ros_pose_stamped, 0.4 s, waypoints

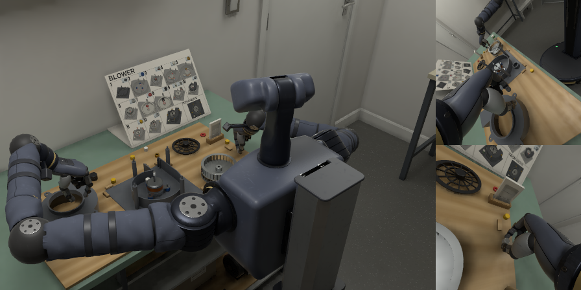R 541 -336 28, 1 0 -100, 94 -35 0, 4, tips 15 33 124, 16 59 126, 6 44 67, -10 40 59, -21 40 53. L 475 333 182, 0 0 -100, 10 100 0, 12, tips 15 -28 124, 15 -66 125, 6 -44 74, -10 -40 66, -21 -39 59. Base. Camera -538 649 1050, 64 -52 -57, -62 -79 2
right_pose: {position: {x: 0.5413, y: -0.3356, z: 0.0279}, orientation: {x: 0.822, y: 0.569, z: 0.002, w: 0.002}}
right_gripper: {position: 0.0036}
right_thumb: {thumb_x: 0.0150, thumb_y: 0.0328, thumb_z: 0.1238}
right_index: {index_x: 0.0157, index_y: 0.0587, index_z: 0.1256}
right_middle: {middle_x: 0.0065, middle_y: 0.0441, middle_z: 0.0666}
right_ring: {ring_x: -0.0096, ring_y: 0.0404, ring_z: 0.0587}
right_little: {little_x: -0.0210, little_y: 0.0397, little_z: 0.0529}
left_pose: {position: {x: 0.4747, y: 0.3333, z: 0.1822}, orientation: {x: 0.049, y: 0.999, z: 0.001, w: 0.001}}
left_gripper: {position: 0.0122}
left_thumb: {thumb_x: 0.0152, thumb_y: -0.0275, thumb_z: 0.1242}
left_index: {index_x: 0.0152, index_y: -0.0658, index_z: 0.1253}
left_middle: {middle_x: 0.0059, middle_y: -0.0437, middle_z: 0.0740}
left_ring: {ring_x: -0.0098, ring_y: -0.0401, ring_z: 0.0658}
left_little: {little_x: -0.0212, little_y: -0.0390, little_z: 0.0594}
base: {forward: 0.0000, left: 0.0000, turn_left: 0.000}

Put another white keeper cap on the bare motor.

right_pose: {position: {x: 0.5400, y: -0.3250, z: 0.0579}, orientation: {x: 0.822, y: 0.569, z: 0.000, w: -0.002}}
right_gripper: {position: 0.0000}
right_thumb: {thumb_x: 0.0160, thumb_y: 0.0410, thumb_z: 0.1219}
right_index: {index_x: 0.0171, index_y: 0.0508, index_z: 0.1231}
right_middle: {middle_x: 0.0065, middle_y: 0.0446, middle_z: 0.0639}
right_ring: {ring_x: -0.0097, ring_y: 0.0410, ring_z: 0.0575}
right_little: {little_x: -0.0210, little_y: 0.0406, little_z: 0.0518}
left_thumb: {thumb_x: 0.0153, thumb_y: -0.0267, thumb_z: 0.1240}
left_index: {index_x: 0.0155, index_y: -0.0658, index_z: 0.1252}
left_middle: {middle_x: 0.0062, middle_y: -0.0436, middle_z: 0.0735}
left_little: {little_x: -0.0209, little_y: -0.0391, little_z: 0.0595}
